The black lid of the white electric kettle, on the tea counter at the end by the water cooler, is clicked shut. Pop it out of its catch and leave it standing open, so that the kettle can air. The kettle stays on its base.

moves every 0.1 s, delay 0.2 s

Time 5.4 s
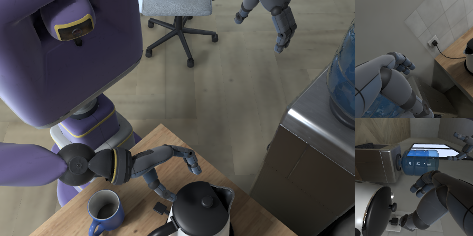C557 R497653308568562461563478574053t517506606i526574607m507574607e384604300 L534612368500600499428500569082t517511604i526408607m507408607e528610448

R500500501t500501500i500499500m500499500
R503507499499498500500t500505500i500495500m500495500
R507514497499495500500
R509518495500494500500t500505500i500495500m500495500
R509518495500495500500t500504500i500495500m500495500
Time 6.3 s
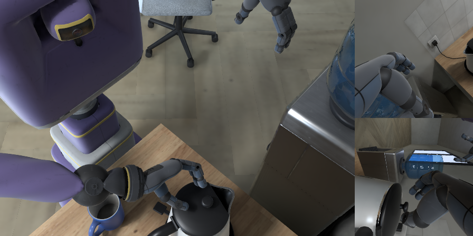C557 R502662306571562466556478580038t517513606i526566607m507566607e391607303 L534612368500600499428500569082t517511604i526408607m507408607e528610448

R500500501t500504500i500495500m500495500
Rt500504500i500495500m500495500
Rt500504500i500495500m500495500
Rt500505500i500495500m500495500
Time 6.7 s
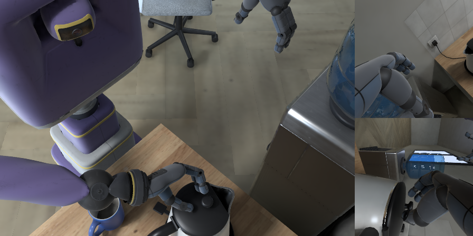C557 R503665305571562467556478580027t517517606i526560607m507560607e393609303 L534612368500600499428500569082t517511604i526408607m507408607e528610448

Rt500505500i500495500m500495500
Rt500505500i500495500m500495500
Rt500505500i500495500m500495500
Rt500505500i500495500m500495500
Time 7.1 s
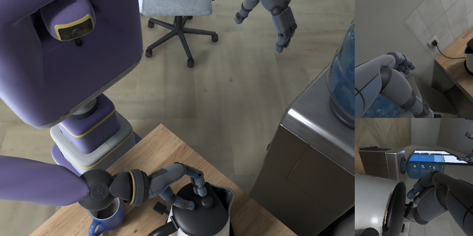C557 R503665305571562466556478580016t517522606i526554607m507554607e393609303 L534612368500600499428500569082t517511604i526408607m507408607e528610448

R499498501501500500500t500505500i500495500m500495500
R500496500502500500500t500505500i500495500m500495500
R501493499504501501500t499505500i500496500m500496500
R501490497507502501500t499505500
